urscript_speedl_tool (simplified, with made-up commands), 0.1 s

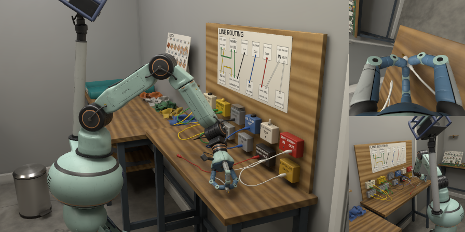R 182 674 1243, 9 62 -78, -7 78 62, 7, tips 0 -9 130, 12 5 132, -12 4 132. Base. Camera 714, -1 29 96, 100 2 0

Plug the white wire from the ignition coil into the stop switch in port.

speedl(in_tool([0.000, -0.005, -0.006, 0.00, 0.00, 0.00]), a=5)
rq_move(255)
set_thumb([0.000, 0.000, 0.000])
set_index([0.000, 0.000, 0.000])
set_middle([0.000, 0.000, 0.000])
set_base([0.000, 0.000, 0.00])
